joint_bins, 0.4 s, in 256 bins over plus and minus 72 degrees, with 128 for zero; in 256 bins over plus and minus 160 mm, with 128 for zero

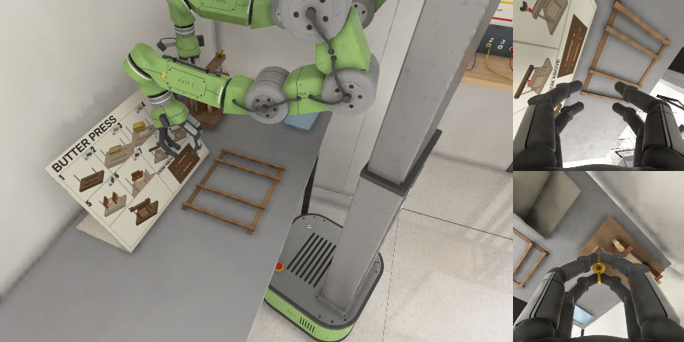R joints -28 31 44 22 140 119 -161, 582 70 188, 0 0 -100, 85 -52 0, 0, tips 18 -6 145, 18 7 146, -18 7 146, -18 -6 146. L joints 20 -30 86 44 67 -157 84, 376 309 160, -27 -7 -96, -78 -57 26, 46, tips 18 30 146, 18 -31 147, -18 -31 146, -18 31 146. Torso joints 807. Base. Camera -200 742 819, 41 -54 -74, -79 -61 0

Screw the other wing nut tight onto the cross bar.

128 129 126 128 129 127 129 0 128 128 128 128 128 128 128 128 128 128 128 128 128 128 128 128 128 128 128 92 128 128 128 128 128 128 128 128 128 128 128 128 128 128 128 128
